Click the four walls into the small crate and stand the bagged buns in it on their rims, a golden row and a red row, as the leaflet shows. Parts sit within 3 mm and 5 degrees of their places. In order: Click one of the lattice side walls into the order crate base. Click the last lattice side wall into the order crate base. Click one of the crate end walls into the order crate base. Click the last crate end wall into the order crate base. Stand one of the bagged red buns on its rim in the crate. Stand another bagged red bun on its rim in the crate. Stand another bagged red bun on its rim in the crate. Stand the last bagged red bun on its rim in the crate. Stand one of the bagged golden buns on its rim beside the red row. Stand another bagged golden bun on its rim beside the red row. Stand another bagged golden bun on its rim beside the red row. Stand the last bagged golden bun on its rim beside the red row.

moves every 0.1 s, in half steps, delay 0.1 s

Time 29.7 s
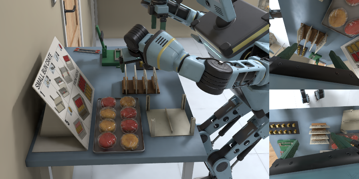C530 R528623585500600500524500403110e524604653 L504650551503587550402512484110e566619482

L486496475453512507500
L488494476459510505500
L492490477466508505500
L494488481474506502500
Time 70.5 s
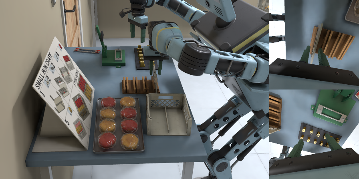C530 R507652638500600500443500582075e540613706 L526670578500600500400500495021e554617506

hold
L500500500500500500495
hold
L500500500500500500497
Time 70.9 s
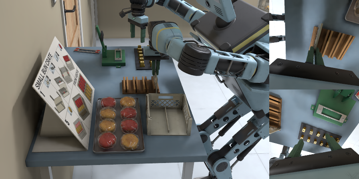C530 R507652638500600500443500582075e540613706 L526670578500600500400500495004e554617506

hold
L500498500
L500484500
L501466503
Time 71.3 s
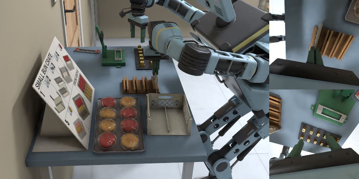C530 R507652638500600500443500582075e540613706 L526670578500600500400500495003e554617506

L502440501
L502420496
L501416476500490500500
L503426452498478499500e529458470
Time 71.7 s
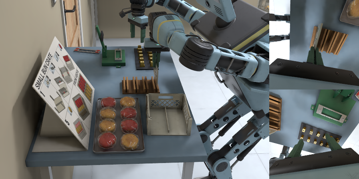C530 R507652638500600500443500582075e540613706 L527658578500600500400500495003e556611506

L505454419498462499500e538472441
L506482395500450500500e546490418
L507500384500446500500e550502409
L506504386500446500500e553506417
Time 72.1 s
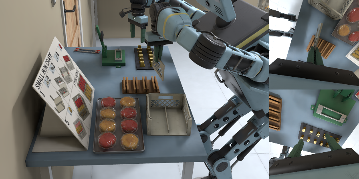C530 R507652638500600500443500582075e540612706 L527648561500600500405500469003e564605494

L505502387500446500500e556508423
L504500385499444497500e560510430
L504494385498444499500
L504494385498446499500
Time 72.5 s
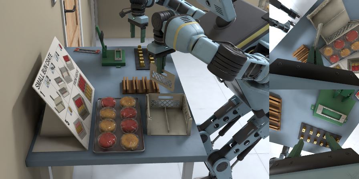C530 R507652638500600500443500582075e540612706 L528648536500600500426500433003e576607477

L506494386500446500500
L506498386500446500500
L506496386498446499500e556510462
L507496388498446499500e553508469
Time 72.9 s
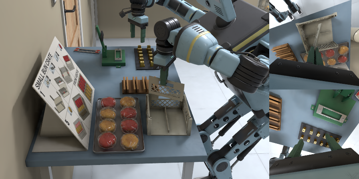C530 R507652638500600500443500582075e540612706 L530647511500600501460501409003e589611465

L507498397497450501500e545510474
L506504412499458502500e536512478
L503514447500474500500
L501526480
